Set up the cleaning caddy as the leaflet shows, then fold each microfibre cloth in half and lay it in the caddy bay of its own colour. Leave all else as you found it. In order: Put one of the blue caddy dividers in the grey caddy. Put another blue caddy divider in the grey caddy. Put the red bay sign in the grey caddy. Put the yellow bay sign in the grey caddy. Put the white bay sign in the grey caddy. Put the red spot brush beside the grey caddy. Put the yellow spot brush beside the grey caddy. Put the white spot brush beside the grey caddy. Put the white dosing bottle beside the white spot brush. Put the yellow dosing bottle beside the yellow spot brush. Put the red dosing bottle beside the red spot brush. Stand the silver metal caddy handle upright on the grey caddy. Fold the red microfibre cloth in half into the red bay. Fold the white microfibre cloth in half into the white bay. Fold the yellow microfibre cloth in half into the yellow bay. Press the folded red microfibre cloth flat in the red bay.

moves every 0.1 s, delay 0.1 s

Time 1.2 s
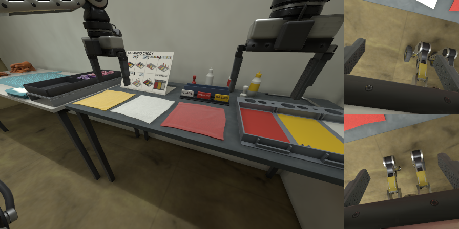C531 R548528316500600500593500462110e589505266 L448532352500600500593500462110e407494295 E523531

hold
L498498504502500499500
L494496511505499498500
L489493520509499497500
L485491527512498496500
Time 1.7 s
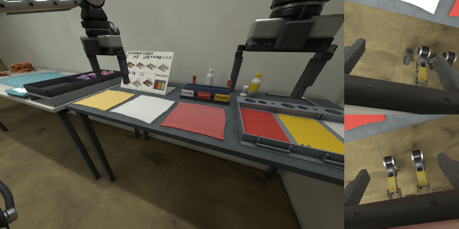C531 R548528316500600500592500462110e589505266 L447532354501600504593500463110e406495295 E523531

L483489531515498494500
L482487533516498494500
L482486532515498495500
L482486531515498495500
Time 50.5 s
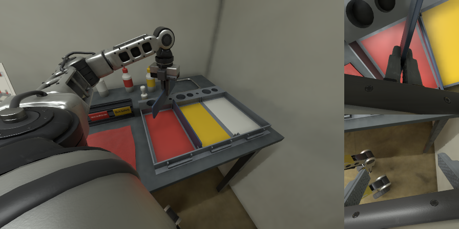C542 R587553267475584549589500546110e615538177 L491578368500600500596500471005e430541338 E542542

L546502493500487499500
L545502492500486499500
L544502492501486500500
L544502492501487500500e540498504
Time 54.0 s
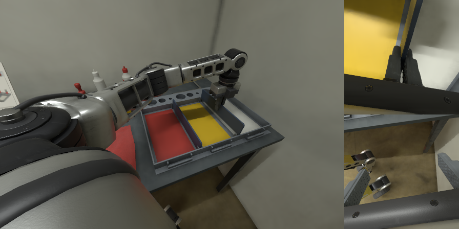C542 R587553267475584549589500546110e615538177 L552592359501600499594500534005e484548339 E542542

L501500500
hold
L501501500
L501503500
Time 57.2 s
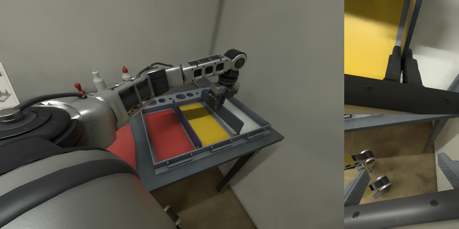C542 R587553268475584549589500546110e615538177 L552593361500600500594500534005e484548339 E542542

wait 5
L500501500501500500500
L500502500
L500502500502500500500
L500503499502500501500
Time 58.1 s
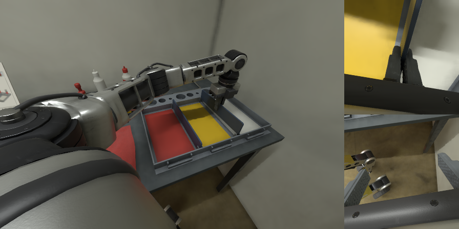C542 R587553268475584549589500546110e615538177 L552593360499600501594500534005e484548339 E542542

L500503499502500501500
L500503499502500501500
L501503500502500500500
L501503500502500500500
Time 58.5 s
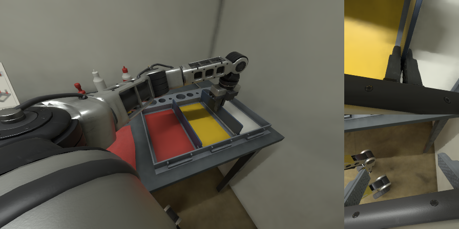C542 R587553267475584549589500546110e615538177 L552594360498600504594500534005e484549339 E542542

L500503500
L500503500
L500504500
L500504500
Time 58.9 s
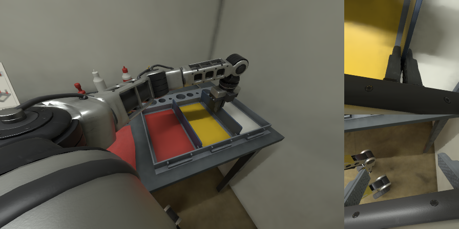C542 R587553268475584549589500546110e615538177 L553596360498600506594500535005e484550339 E542542

L500504500
L500504500
L500504500
L500504500
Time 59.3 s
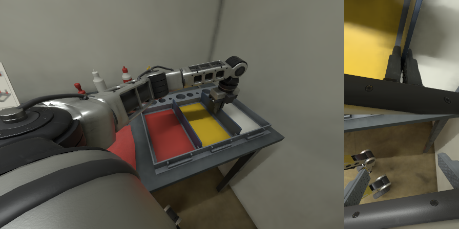C542 R587553267475584549589500546110e615538177 L553598360498600506594500535005e484551339 E542542

L500504500
L500504500
hold
hold
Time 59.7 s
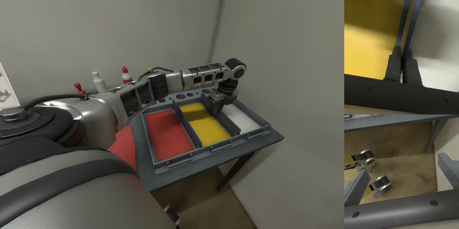C542 R587553268475584549589500546110e615538177 L553599360498600506594500535005e484551339 E542542

L500503500
L500504500
L500506500
L500508500
L500510500
L500511499
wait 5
L500509499
L501507499
L500505499
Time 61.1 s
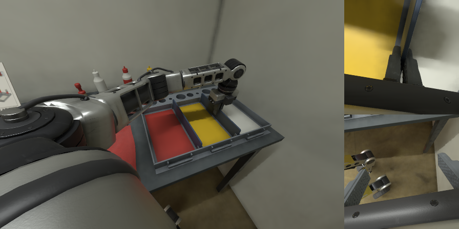C542 R587553268475584549589500546110e615538177 L553599360499600506594499535005e484552339 E542542

L500504499
hold
hold
L500500500500500500500
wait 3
L500500500500500500528
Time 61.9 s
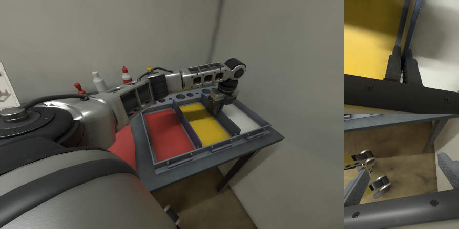C542 R587553267475584549589500546110e615538177 L553599360499600506594499535005e484552339 E542542

hold
hold
hold
L500501500
L500502500
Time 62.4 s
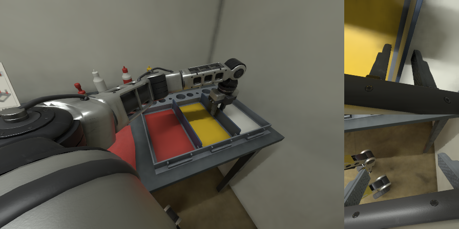C542 R587553268475584549589500546110e615538177 L553599360499600506594499535033e484552339 E542542

L500503500500500501500
hold
hold
hold
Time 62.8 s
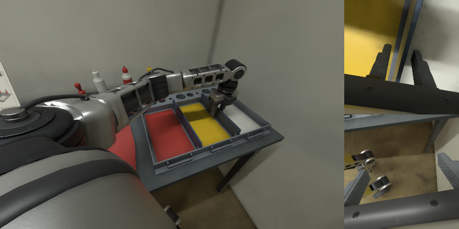C542 R587553268475584549589500546110e615538177 L553600360498600506594500535033e484552338 E542542

L500490499
L500479499
L497469499
L492465499500501500500
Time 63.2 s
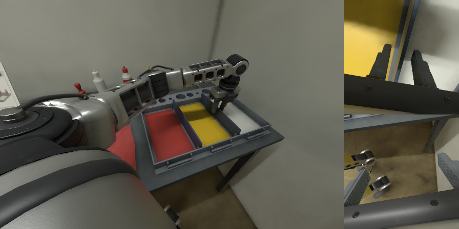C542 R587553268475584549589500546110e615538177 L552594360498600506594500535033e484550339 E542542

L481471499499506500500
L469482499498512501503e471492510
L460492499497515502500e461490511
L456496499497516502496e457493508
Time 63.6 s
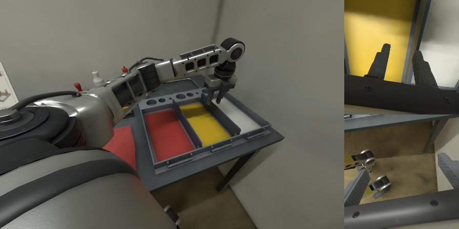C542 R587553267475584549589500546110e615538177 L543583359498600505597501523036e477545342 E542542

L454497498497516501500e455498505
L452497498497516501500e455499502
L452499498496516502500
L452500497496516502500
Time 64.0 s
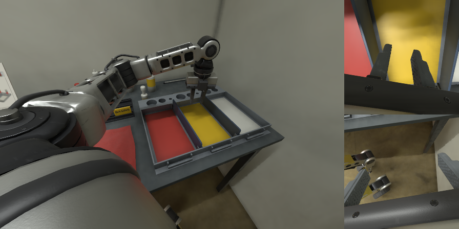C542 R587553267475584549589500546110e615538177 L525583359497600502600503503032e458544344 E542542

L453501496497516502500
L455498497497516502503
L455497496497516502500
L454496496497516502495
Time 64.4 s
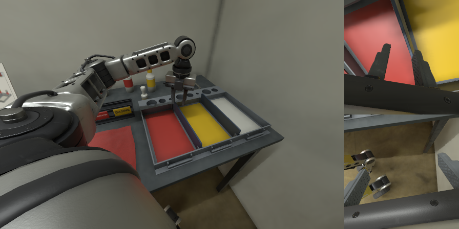C542 R587554267475584549589500546110e615538177 L503582357494600498597505476035e440544341 E542542

L452497497497516502500
L451500498497516502500
L451500497497516502500
L452498495497516502500
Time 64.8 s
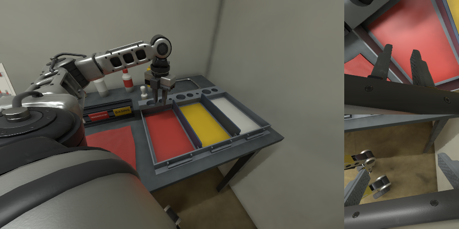C542 R587554267475584549589500546110e615538177 L482582355491600496588506453030e422541334 E542542

L452496495497516502500
L451496497497516501503
L451497499497516501500
L452498499497516502495e474492471
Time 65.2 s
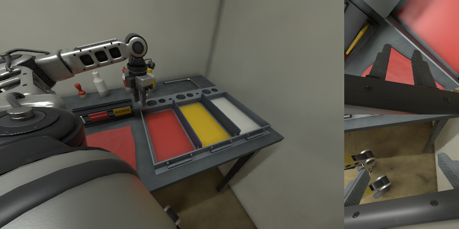C542 R587554268475584549589500546110e615538177 L461580354489599494574505433033e407536323 E542542

L452499498497516502500e477493471
L451498497497516502500
L452498498497516502500
L453499499497516502500
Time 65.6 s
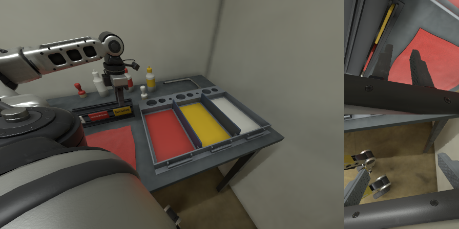C542 R587553268475584549589500546110e615538177 L440579352485599493556503417029e397531309 E542542

L454500500497516502500
L455503500498515502500
L460513501499510501500
L466522503499505500500
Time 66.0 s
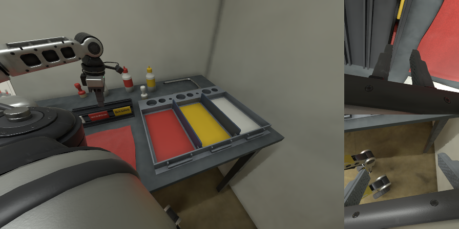C542 R587553268475584549589500546110e615538177 L421580352481598493537501407029e391527298 E542542

L476521503
L486514501e498502495
L494507500
hold
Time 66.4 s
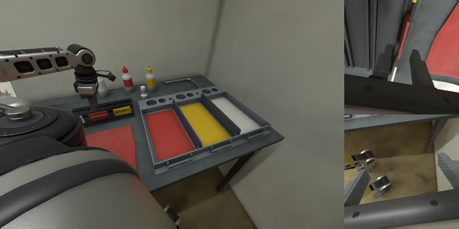C542 R587553267475584549589500546110e615538177 L412588353481598493534500406029e389526293 E542542

hold
hold
L501506499500500501495
L502512499
L502515499
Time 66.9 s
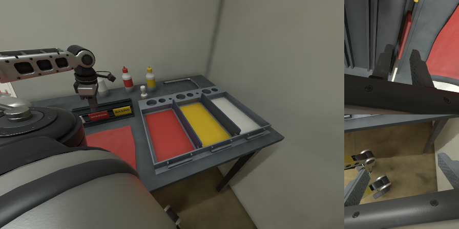C542 R587553268475584549589500546110e615538177 L412589353481598493534500406029e389527293 E542542

L502514500501499500490
L501511500
L500508499500500500491
L500505500
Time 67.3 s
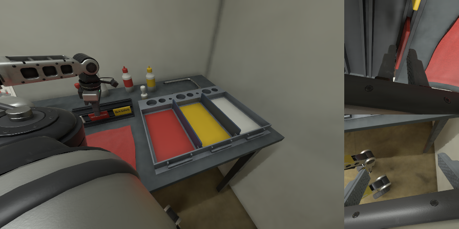C542 R587553268475584549589500546110e615538177 L412594353480598493535501406019e390527294 E542542

hold
hold
L500500500500500500490
hold
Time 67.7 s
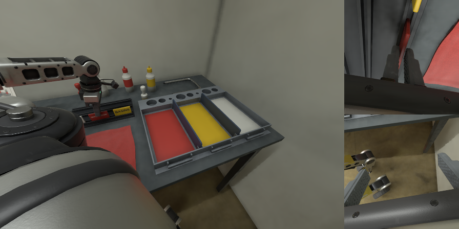C542 R587553268475584549589500546110e615538177 L412596353480598493535501406009e390527294 E542542

hold
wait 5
L500494499
L500489499
L501487500
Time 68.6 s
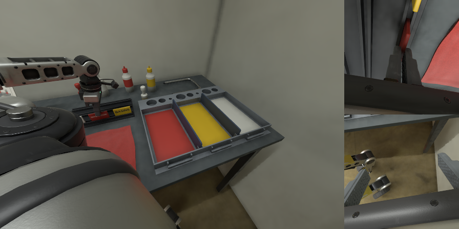C542 R587553267475584549589500546110e615538177 L412595352480598493535501406004e390527294 E542542

L501487500
L500484499
L501479498
L507474495e499502498
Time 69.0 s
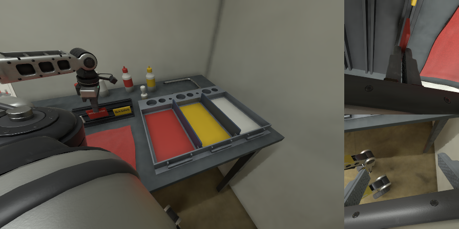C542 R587553267475584549589500546110e615538177 L413589352480598493535501406004e389526293 E542542

L514472492
L525481487
L534492482
L538497480e504495508
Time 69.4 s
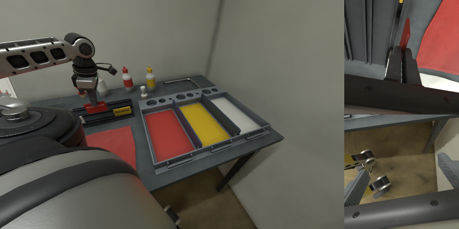C542 R587553268475584549589500546110e615538177 L417579350480598494535501406004e389527293 E542542

L538498478e505495510
L539499478
L540500479
L540500479
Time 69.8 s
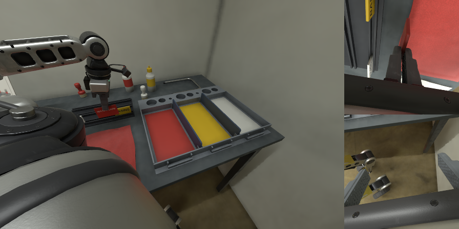C542 R587553268475584549589500546110e615538177 L435577340480598494535501406004e391525297 E542542

L539499478
L538499477
L537499477
L537500477
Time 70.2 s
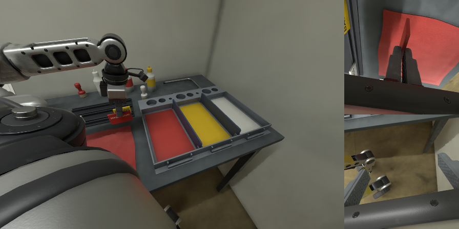C542 R587553268475584549589500546110e615538177 L450577332480598494535501406004e396528308 E542542

L538500477
L538500477
L539500477e542518539
L539500478e547515536
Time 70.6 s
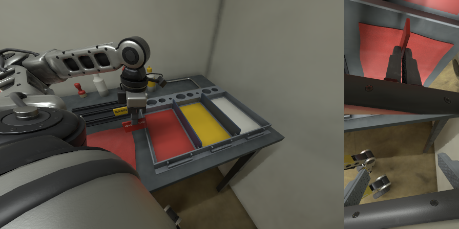C542 R587553267475584549589500546110e615538177 L468577321480598494535501406004e408536324 E542542

L539499479e551512532
L539499479499500499500e552505526
L539499478e552494521
L539499477e552484517
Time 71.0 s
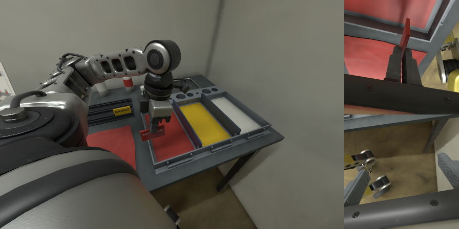C542 R587553267475584549589500546110e615538177 L485577312480598493535501406004e430541338 E542542

Re501501500 L538500477e550479512
L532509480e542485506
L525518484e533498503
L516520490e521506501
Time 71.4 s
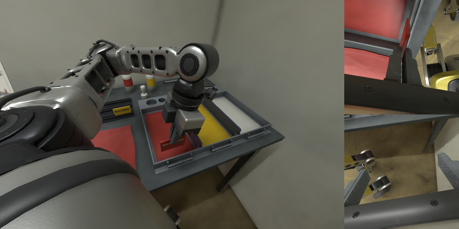C542 R587552268475584549589500546110e615538177 L501577302480598493535501406004e451533344 E542542

L508517496
L503510499
hold
hold
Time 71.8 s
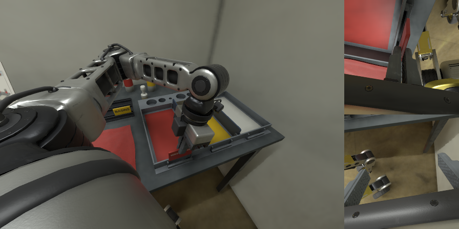C542 R587552268475584549589500546110e615538177 L506584300481598493535500406004e457536344 E542542

hold
L500501501
L500502501
L501504502
L501504502
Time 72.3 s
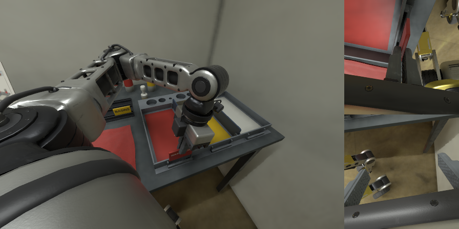C542 R587552268475584549589500546110e615538177 L506585300481598493535500406004e457536344 E542542

L500504502
L500504501
L500505500
L500504499
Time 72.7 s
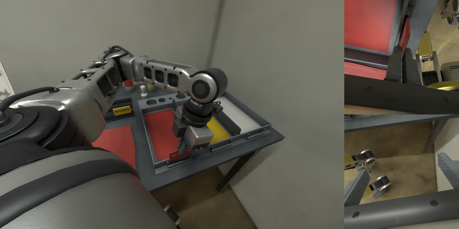C542 R587552268475584549589500546110e615538177 L506586300481598493535500406004e456537344 E542542

L500504499
L500504500
L500505501
L500505501
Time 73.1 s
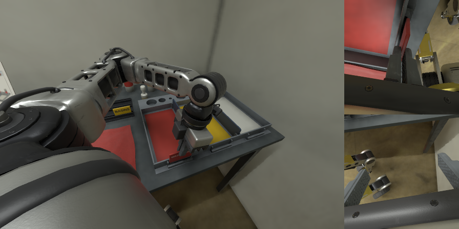C542 R587552267475584549589500546110e615538177 L506588300481598493535500406004e456538344 E542542

L500504501
L499504501
L499504500
hold
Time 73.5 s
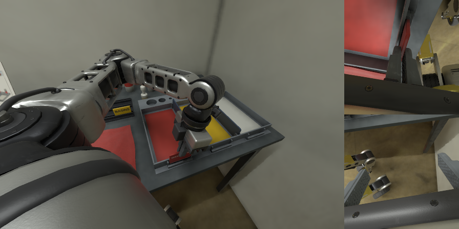C542 R587552268475584549589500546110e615538177 L506590301481598493535500406004e456539344 E542542

hold
hold
L500500501
L500501502
L500502502
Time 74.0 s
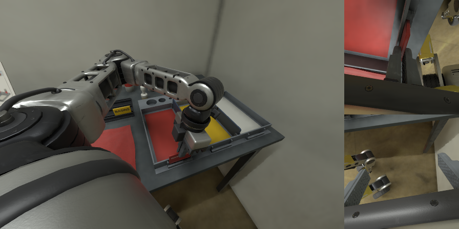C542 R587552268475584549589500546110e615538177 L506591301481598493535500406004e456540344 E542542

L500502502
L500503501
L501504501
L501504500
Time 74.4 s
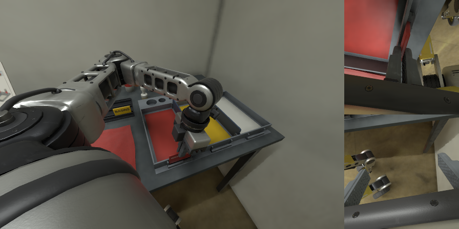C542 R587552268475584549589500546110e615538177 L506592301481598492535499406004e455540344 E542542

L500504500
L500504500
L500504500
L500504499
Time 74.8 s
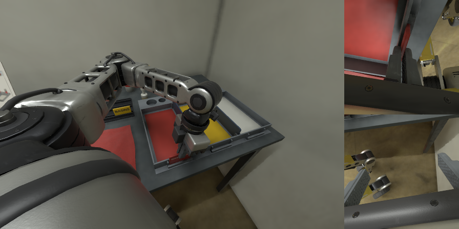C542 R587552268475584549589500546110e615538177 L506594301481598493535500406004e455541344 E542542

L500504499
L500504499
L500504500
L500500500
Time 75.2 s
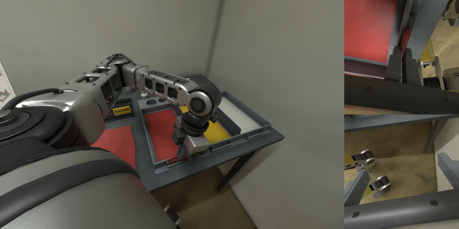C542 R587552268475584549589500546110e615538177 L506595301481598493535500406004e456542344 E542542

hold
hold
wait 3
L500500500500500500520
hold
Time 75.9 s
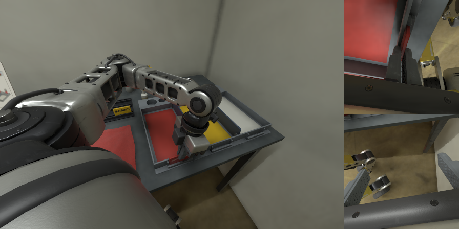C542 R587552267475584549589500546110e615538177 L506595301481598493535500406004e456542344 E542542

hold
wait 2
L500499500
L500497501
hold
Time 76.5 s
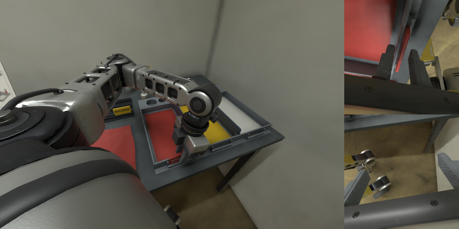C542 R587552268475584549589500546110e615538177 L506595301481598493535500406024e456542344 E542542

hold
hold
L501490499
L501479499
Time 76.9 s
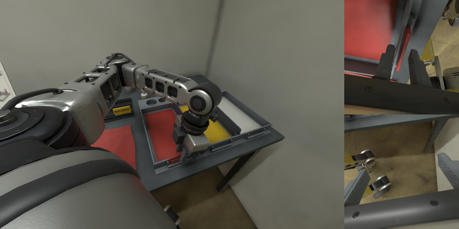C542 R587552268475584549589500546110e615538177 L506595301481598493535500406024e456541344 E542542

L498470503
L492469508
L482478516501500499500
L473490524501500498500
